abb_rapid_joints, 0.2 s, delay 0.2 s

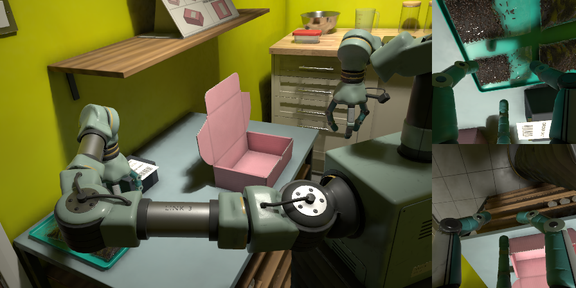R joints 104 35 -73 118 -117 133 129, 384 -138 944, 0 1 -100, 1 100 1, 47, tips 0 -32 146, 27 16 146, -27 16 146. L joints 113 77 -101 91 -129 126 31, 419 529 867, 0 0 -100, 48 88 0, 90, tips 0 53 147, 46 -26 147, -46 -27 147. Torso joints 184. Base. Camera -357 476 1413, 85 -24 -48, -32 -94 -8
T_ROB_R: MoveAbsJ [104.2,35.3,-73.2,118.4,-116.6,133.3,129.1], vmax, fine, tool0;
T_ROB_R: g_MoveTo 46.8;
T_ROB_R: Set_thumb [0.0,-31.7,146.2];
T_ROB_R: Set_index [26.7,15.6,146.1];
T_ROB_R: Set_middle [-27.5,15.8,146.4];
T_ROB_L: MoveAbsJ [113.1,77.1,-100.9,91.4,-129.4,126.3,31.2], vmax, fine, tool0;
T_ROB_L: g_MoveTo 90.3;
T_ROB_L: Set_thumb [0.0,53.3,147.0];
T_ROB_L: Set_index [45.8,-26.2,146.9];
T_ROB_L: Set_middle [-46.0,-26.9,147.0];
Set_torso [184.0];
Set_base [0.0,0.0,0.0];

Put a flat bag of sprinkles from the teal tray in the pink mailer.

T_ROB_R: g_MoveTo 46.6;
T_ROB_R: Set_thumb [0.0,-32.2,145.8];
T_ROB_R: Set_index [26.7,15.6,145.9];
T_ROB_R: Set_middle [-27.6,15.7,146.3];
T_ROB_L: MoveAbsJ [111.4,77.8,-102.0,91.1,-127.5,122.0,15.5], vmax, fine, tool0;
T_ROB_L: g_MoveTo 90.8;
T_ROB_L: Set_thumb [0.0,53.6,147.0];
T_ROB_L: Set_index [46.2,-26.5,146.9];
T_ROB_L: Set_middle [-46.3,-27.1,147.0];
Set_base [0.0,0.1,0.0];
